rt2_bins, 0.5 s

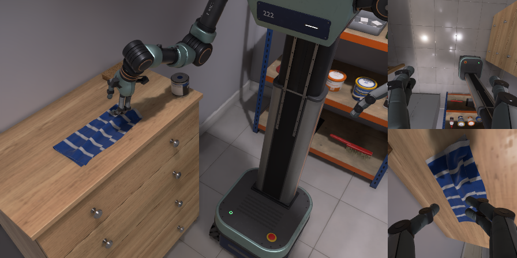R 502 -417 122, 16 -48 -86, 35 85 -40, 45, tips 0 -32 145, 12 31 147, -12 30 146. L 411 362 377, 0 0 -100, 0 -100 0, 126, tips 0 75 145, 12 -74 147, -12 -74 147. Camera 1059 356 854, -58 -45 -68, -60 80 -1

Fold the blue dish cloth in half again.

0 140 124 123 159 125 61 164 128 128 128 128 128 128 128 128 128 128 128 128 128 128 128 0 128 128 128 128 128 128 128 128 128
